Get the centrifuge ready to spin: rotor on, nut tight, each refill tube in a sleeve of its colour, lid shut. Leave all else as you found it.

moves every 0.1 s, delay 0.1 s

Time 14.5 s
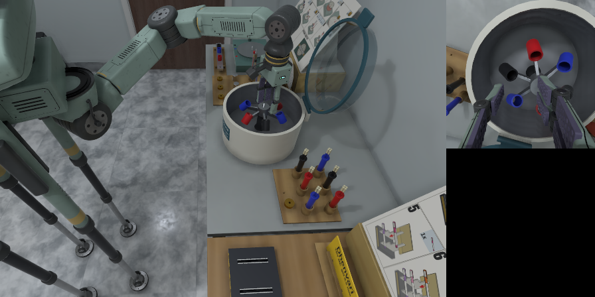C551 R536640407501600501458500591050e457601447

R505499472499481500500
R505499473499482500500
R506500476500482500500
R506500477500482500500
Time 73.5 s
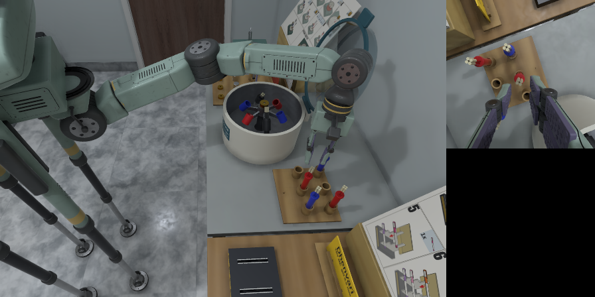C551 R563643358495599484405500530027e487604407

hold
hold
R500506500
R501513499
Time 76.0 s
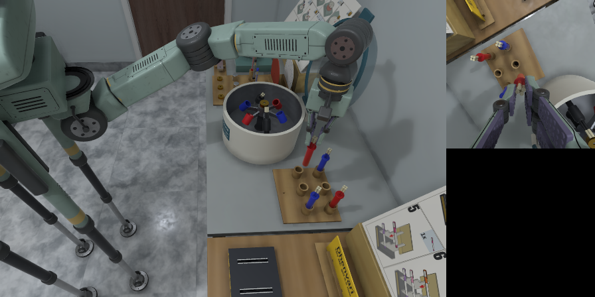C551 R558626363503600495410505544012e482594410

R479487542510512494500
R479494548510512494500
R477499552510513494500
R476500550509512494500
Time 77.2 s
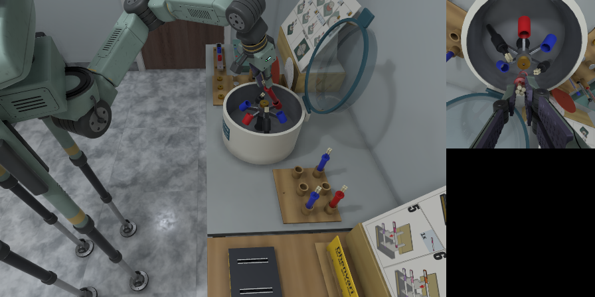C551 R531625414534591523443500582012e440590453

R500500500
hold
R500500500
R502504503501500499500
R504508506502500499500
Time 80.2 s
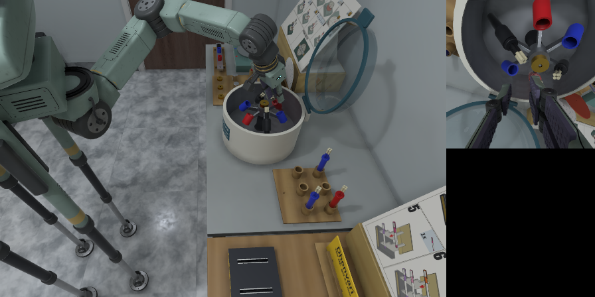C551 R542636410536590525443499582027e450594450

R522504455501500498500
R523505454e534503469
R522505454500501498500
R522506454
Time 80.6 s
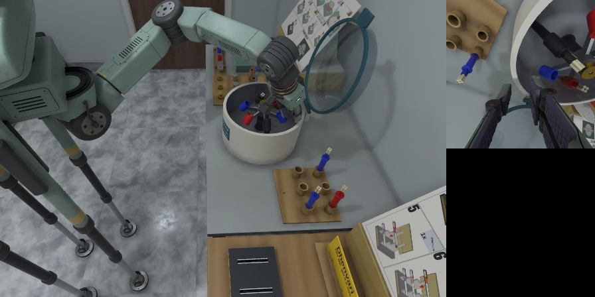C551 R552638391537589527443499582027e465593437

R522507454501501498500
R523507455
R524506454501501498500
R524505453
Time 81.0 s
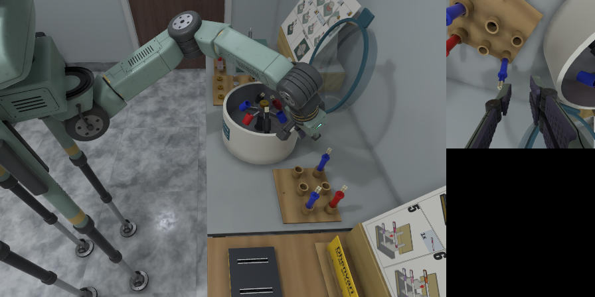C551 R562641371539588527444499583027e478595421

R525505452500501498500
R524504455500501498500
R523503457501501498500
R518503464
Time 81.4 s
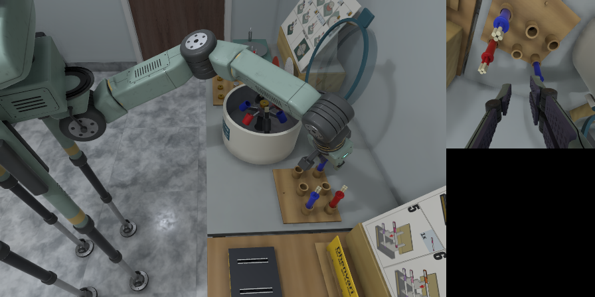C551 R573643351540587527445499583027e487598401

R512503473
R507502485
hold
hold
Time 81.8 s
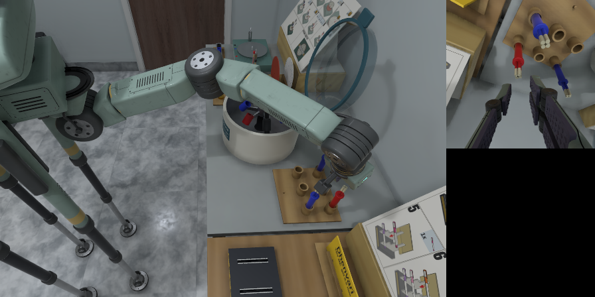C551 R578644339541587528445499583027e490600386

hold
R500500500500500499500
R500501500
R500506500
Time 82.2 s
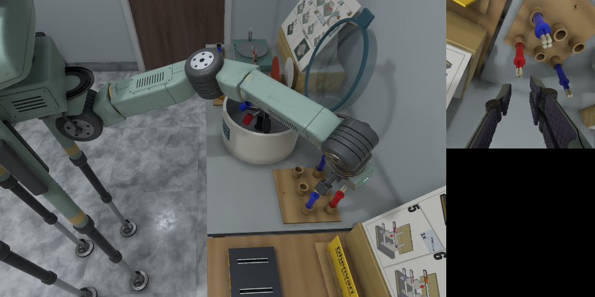C551 R579644339542587528445500584027e490600386

R501513500
R500519500500501500500
R499523500
R500521500
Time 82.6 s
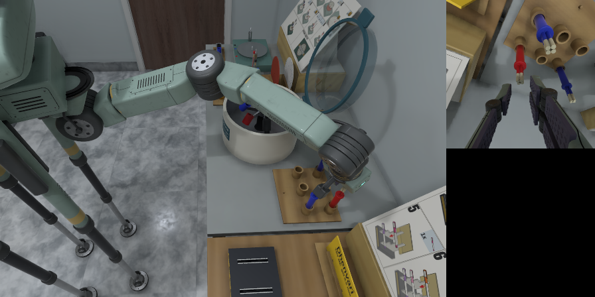C551 R579649339542586528446500584027e491602388

R501517499500500500480
R501511498
R500506499
hold
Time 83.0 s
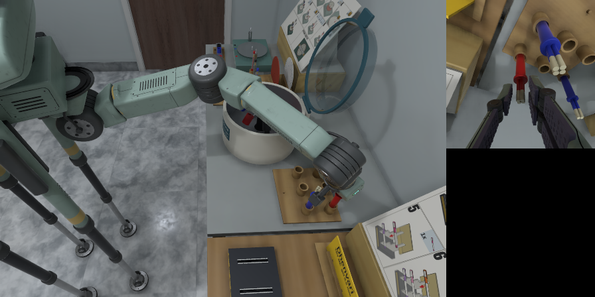C551 R579656339542586528446500584021e492605388

hold
hold
R501490500
R501479500
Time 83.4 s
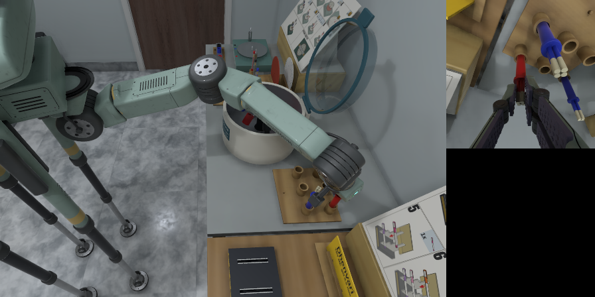C551 R579656339542586528446500584012e492606388

R500471501499500500504
R499469504499500501500
R498464510498500503500
R496458514497500505500
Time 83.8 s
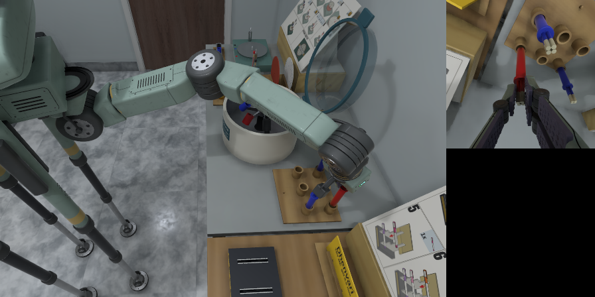C551 R579646339542587527446500584012e490601387

R495453519495499507500
R495452523495499508500
R490457531495499508500
R484464539495499508500
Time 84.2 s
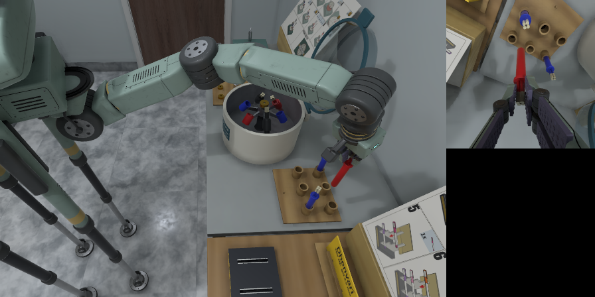C551 R577627347533592521445501584012e487593388

R478477546495500508500e490492537
R474490548495500508500
R472499549495499508500
R472502549496499508500
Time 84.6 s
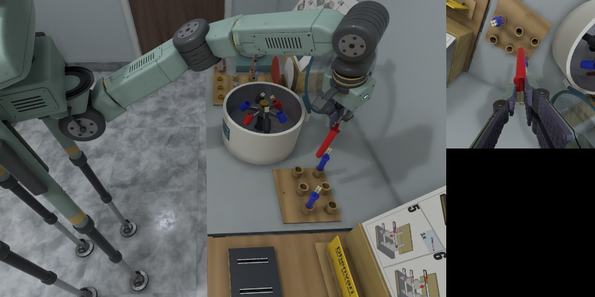C551 R568616365523596514445501583012e483589402

R471504550496499508500
R471505551495499508500
R471504550495500508500
R471503549495500508500
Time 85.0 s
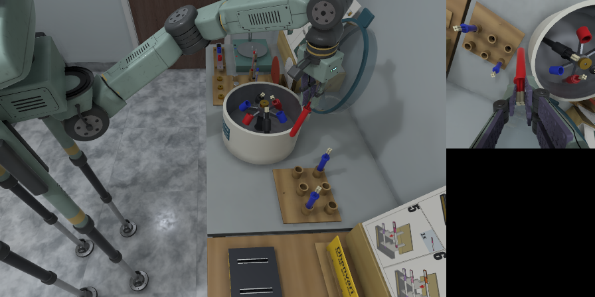C551 R556616386513599507444501583012e474590422

R472503549496499508500
R473506550496499508500
R475511545496499507500
R477516539496500507500e480509524
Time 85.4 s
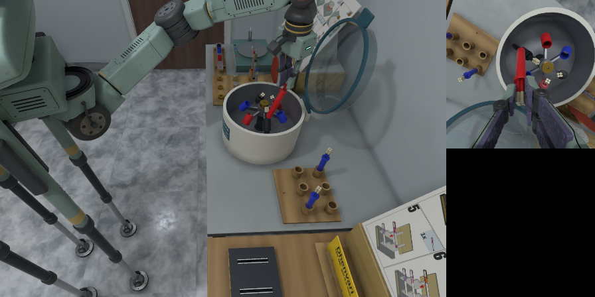C551 R544618407503600501443501582012e465592436

R484518527497500506500e484503516
R492518515498499504500e491501509
R497511506e496503505
R499504502500500501500e499503502
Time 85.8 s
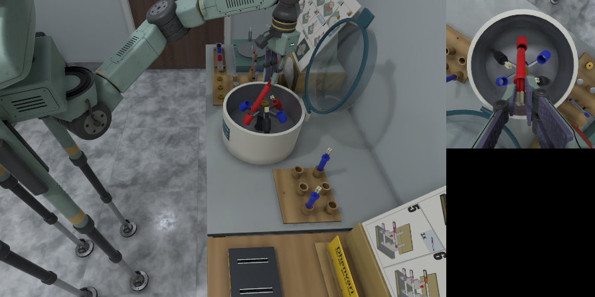C551 R536625419495600496443501582012e458595444

hold
hold
R498504498500500498500
R496508497500499497500
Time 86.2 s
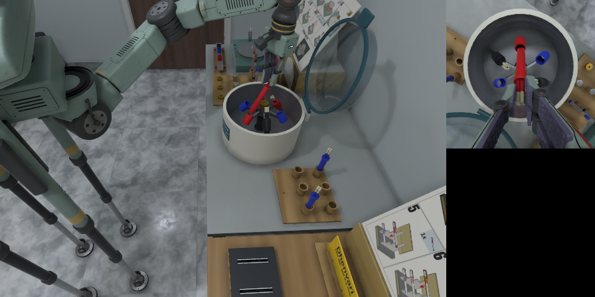C551 R536626419494600495443500582012e458595445

R494513496
R492516494
R489521492
R485526490
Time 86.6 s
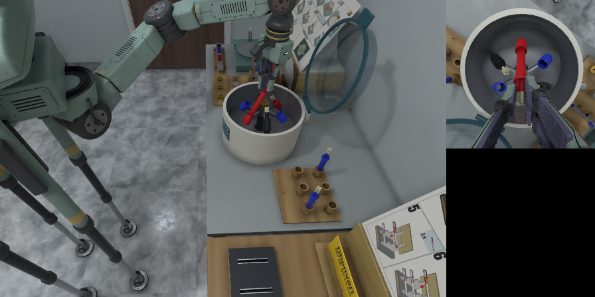C551 R534631417497600496442502581012e455598448

R483529489500500500500
R484528488
R488523490
R491516493
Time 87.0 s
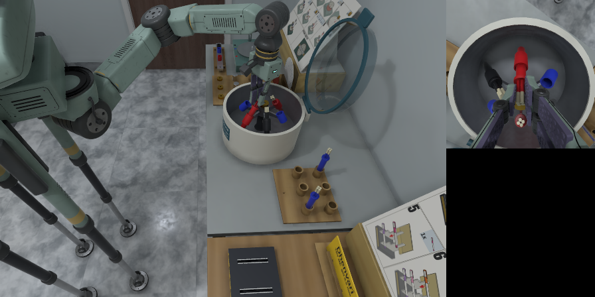C551 R527642413497600496442501581012e450603453

R495508497
R499502499
hold
hold
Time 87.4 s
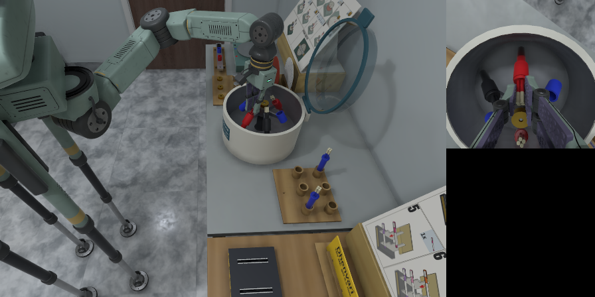C551 R525647411497600496442502581012e449605455

R500500500500500500514
R500500500500500500505
hold
hold
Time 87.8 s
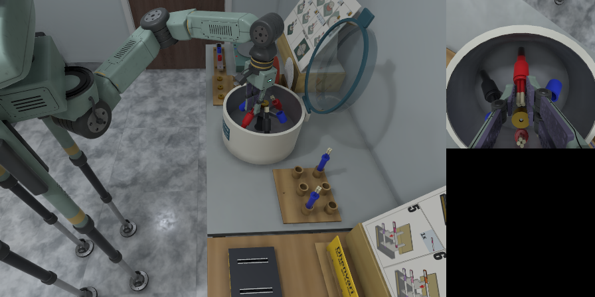C551 R525647411497600496442502581018e449605455

R501495501
R504486503
R508478502
R511475498
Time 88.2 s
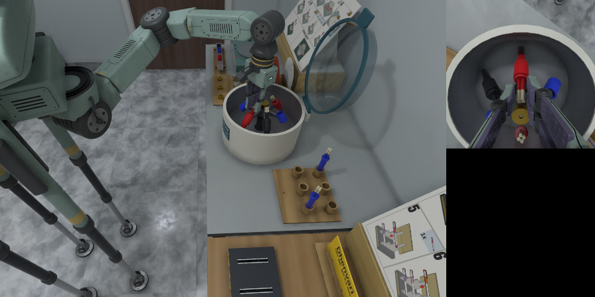C551 R526644412497600496442502581017e449604454

R513480488502498499510
R516489475503495497500
R519499463504492496500
R521505455505492496500
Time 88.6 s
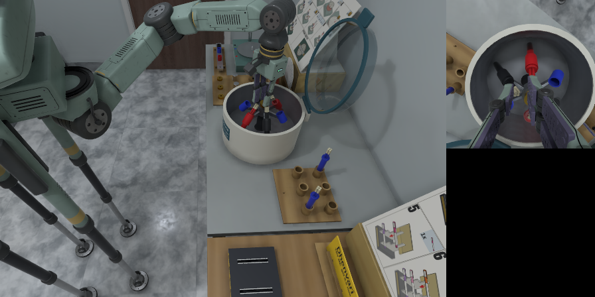C551 R531636406499600498439501579024e455599448

R522507450505491496500
R522506451505491496500
R521506451505491495500
R519506450505491495500
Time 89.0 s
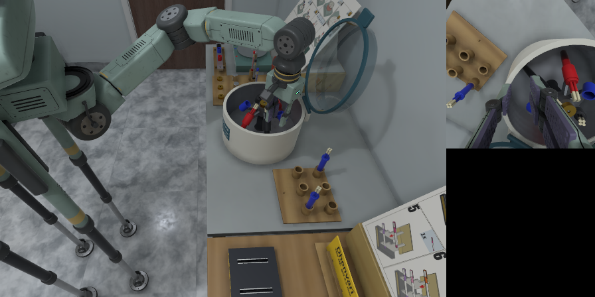C551 R541638387503600505429499571027e467596436

R518505452505491495500
R520505451505491495500
R522506451505492495500
R523507451505492495500
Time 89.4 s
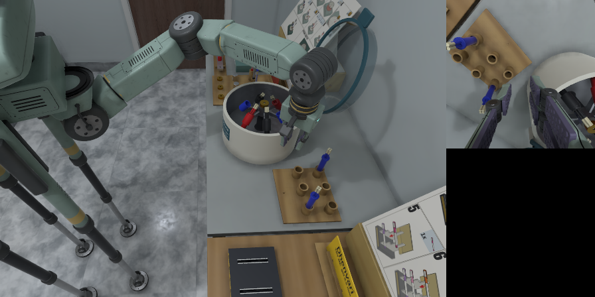C551 R549641366508599514420498560027e479594418

R522507451505492495500
R521506453505492496500
R517505460504493496500
R512504471503495497500
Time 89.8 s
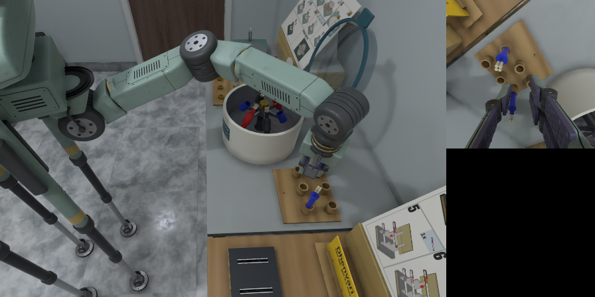C551 R559643345512597523414498550027e488595394

R507503484501497498500
R503502494
R501501499500500499500
hold
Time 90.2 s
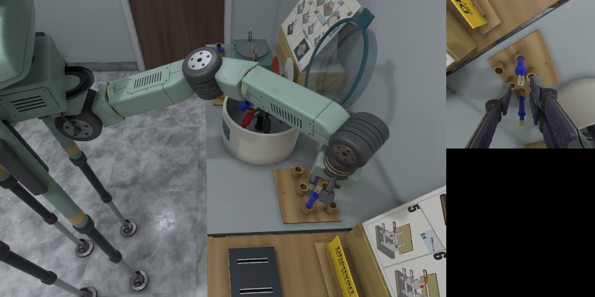C551 R562645337513596526411499545027e490597383

hold
R500509501
R500520501
R500526501
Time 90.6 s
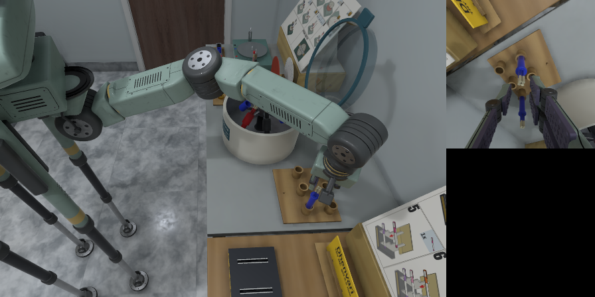C551 R562646337513596526411500546027e490598383

R500525501500500500480
R500516501
R500506502
hold
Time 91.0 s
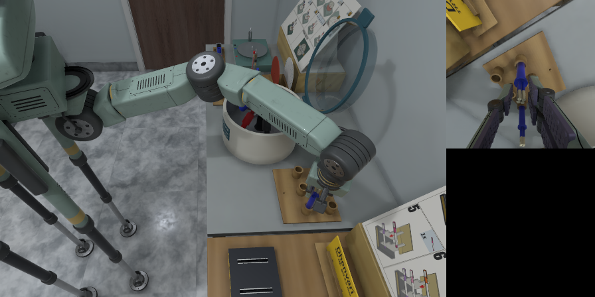C551 R562655337513596526411500546019e491602385

hold
hold
R500490500
R500480500
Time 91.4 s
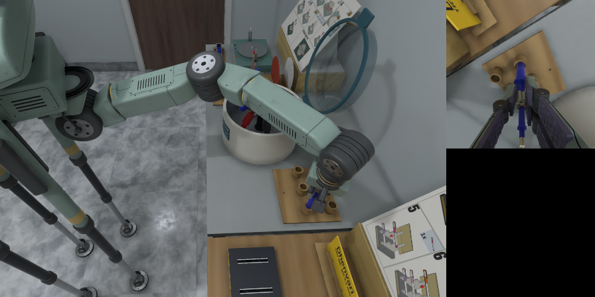C551 R562656338513596526411500546012e491602386

R500474502499499500500
R499473504499497499500
R498472510497493499500
R497471515496489498500
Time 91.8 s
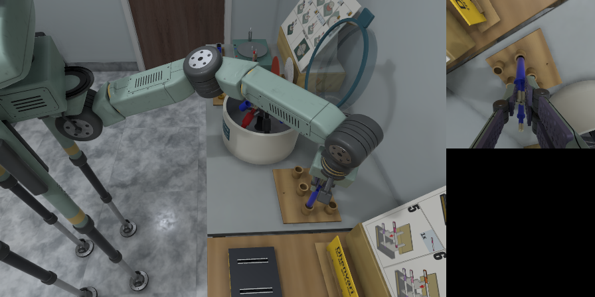C551 R562646338513596525410501544012e490598385

R496469519494485498500
R494467521493483498500
R493468522493483498500
R492472523493483498500
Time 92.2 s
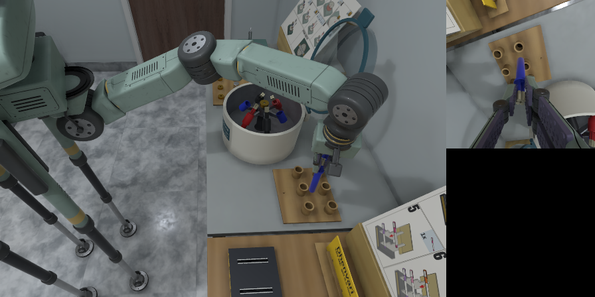C551 R560632346512597520403507524012e486591392

R492477525493483498500
R491480529493482498500
R489485531493483498500
R488487534493483498500
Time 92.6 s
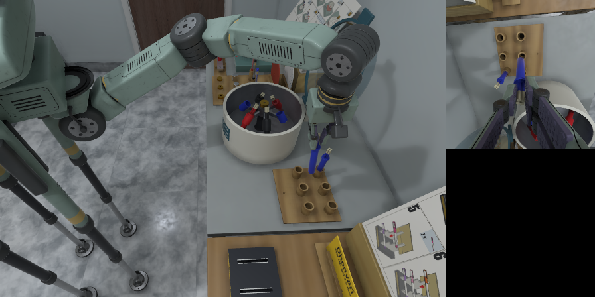C551 R557622357511599513401512498012e481586403

R487492538493483498500
R486496541493482498500e480502541
R486498541493482498500e481509541
R487499539493483498500
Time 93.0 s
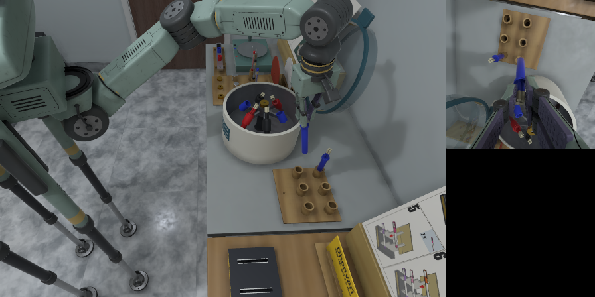C551 R551618372513599506405514472012e473585419

R487500539493483499500
R486500538493483499500
R485501538493483498500
R484502538493483498500
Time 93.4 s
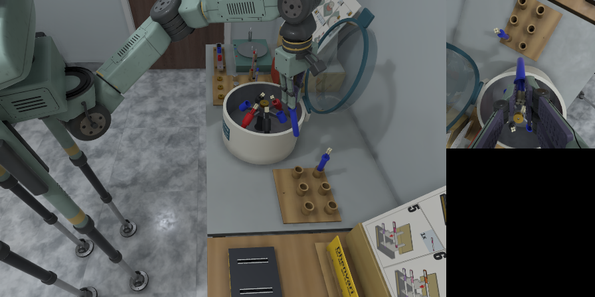C551 R545618389516599499416513447012e463587435

R484502537493483498500
R484502536493483498500
R483503535493483498500
R484504534493483498500
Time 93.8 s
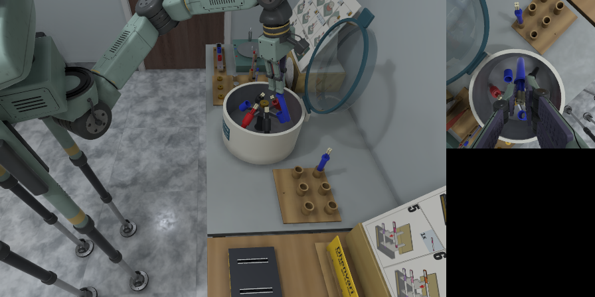C551 R538619405521598493433509426012e449590448

R487509530493484498500
R489513523494486498500
R493514515496489499500
R495511509497492499500
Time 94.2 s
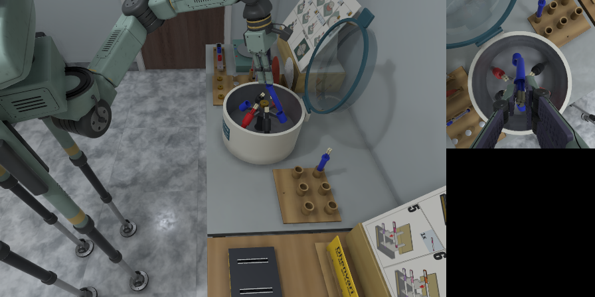C551 R532622417526596489452503412012e437594456

R498507503
hold
hold
hold
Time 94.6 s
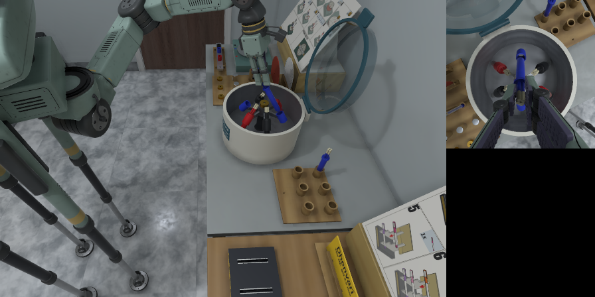C551 R531626420528595488459501409012e434596458

R504504498500500501500
R507508497500500502500
R510513496501500502500
R511515495501500501500
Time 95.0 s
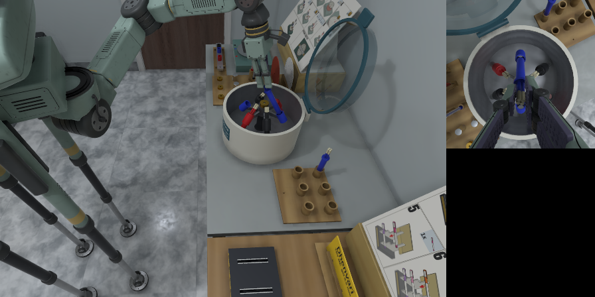C551 R533628419526596488459500409012e436596458

R514520494
R517526493
R517528492
R515527492
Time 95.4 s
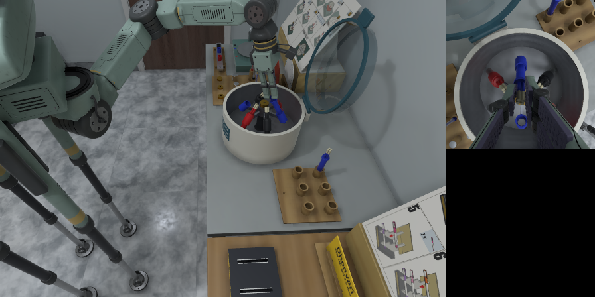C551 R539637416525596489458500409012e442599456

R511521494
R508515495
R504507497
hold
